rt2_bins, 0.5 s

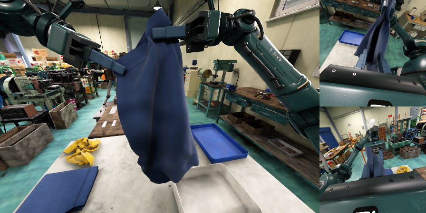R 413 -61 670, 0 100 -9, 100 0 0, 6. L 425 33 595, 0 -87 -50, -100 0 0, 31. Base. Head -10 24. Camera 121 -16 617, 90 -16 -41, -17 -98 0

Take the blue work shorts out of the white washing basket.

0 128 128 128 128 128 128 244 128 128 128 128 128 128 229 128 128 128 128 128
